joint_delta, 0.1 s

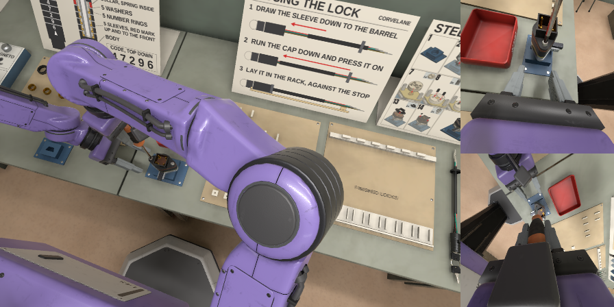R joints 132 5 70 96 -23 -88 25, 394 71 233, 2 1 -100, 98 -21 2, 30. L joints 128 41 14 124 42 -24 45, 391 112 34, 6 -76 -64, -100 -8 0, 50. Torso joints 708. Base. Camera 218 -217 787, 34 13 -93, 34 -94 0

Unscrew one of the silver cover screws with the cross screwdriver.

R411529578502442424195470 L500500500499500499501500 B500500500
